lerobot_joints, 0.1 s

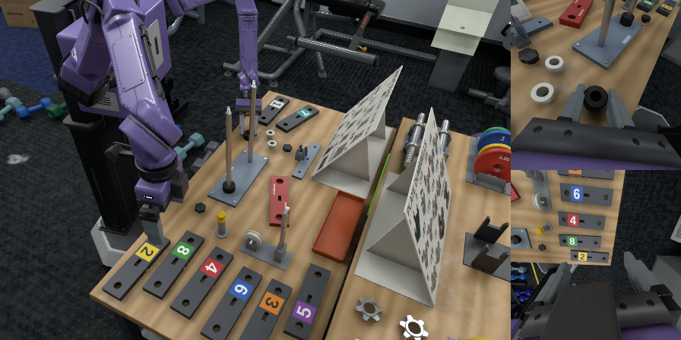R joints 150 6 -53 86 46 -85 -32, 416 -568 1055, 0 0 -100, 0 -100 0, 94. L joints 117 22 10 114 98 -42 14, 435 89 765, 21 -79 -58, -97 -25 0, 39. Torso joints 688. Base. Camera 655 -990 1631, -12 71 -69, 98 21 5
{"right_j1.pos": 149.8, "right_j2.pos": 6.0, "right_j3.pos": -52.8, "right_j4.pos": 85.7, "right_j5.pos": 46.1, "right_j6.pos": -85.4, "right_j7.pos": -32.3, "right_grip.pos": 100, "left_j1.pos": 117.0, "left_j2.pos": 21.5, "left_j3.pos": 10.4, "left_j4.pos": 114.5, "left_j5.pos": 97.8, "left_j6.pos": -41.8, "left_j7.pos": 14.1, "left_grip.pos": 41, "t1.pos": 688.2, "forward.pos": 0.0, "left.pos": 0.0, "turn_left.pos": 0.0}

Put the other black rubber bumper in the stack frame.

{"right_j1.pos": 149.8, "right_j2.pos": 6.0, "right_j3.pos": -52.8, "right_j4.pos": 85.7, "right_j5.pos": 46.1, "right_j6.pos": -85.3, "right_j7.pos": -32.4, "right_grip.pos": 100, "left_j1.pos": 119.9, "left_j2.pos": 21.8, "left_j3.pos": 10.0, "left_j4.pos": 116.3, "left_j5.pos": 97.0, "left_j6.pos": -41.3, "left_j7.pos": 15.3, "left_grip.pos": 31, "t1.pos": 688.2, "forward.pos": 0.0, "left.pos": 0.0, "turn_left.pos": 0.0}
